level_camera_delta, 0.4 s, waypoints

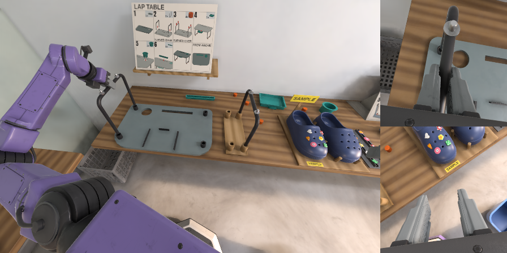R 468 293 155, 31 82 49, 85 0 -53, 40. L -367 356 556, 8 81 58, 99 -1 -12, 15. Base. Head 27 49. Camera 618, 0 76 65, 100 0 0

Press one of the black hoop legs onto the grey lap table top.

R500500500 L500508500500500500485
